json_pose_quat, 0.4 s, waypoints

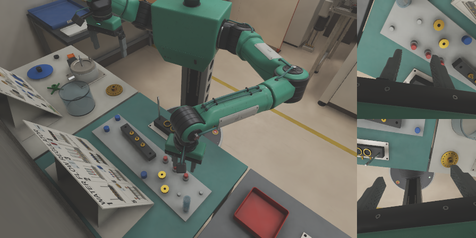R 481 -141 360, 0 0 -100, 0 -100 0, 110. L 700 259 174, 0 0 -100, 10 -99 0, 48. Camera 1052 388 826, -60 -26 -75, -42 91 2
{"right": {"position": [0.481, -0.141, 0.360], "rotation": [0.000, 1.000, 0.000, -0.001], "gripper": 0.110}, "left": {"position": [0.700, 0.259, 0.174], "rotation": [0.001, 0.999, 0.051, -0.002], "gripper": 0.048}}

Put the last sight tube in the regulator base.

{"left": {"position": [0.772, 0.304, 0.132], "rotation": [0.002, 0.989, -0.146, 0.000]}}
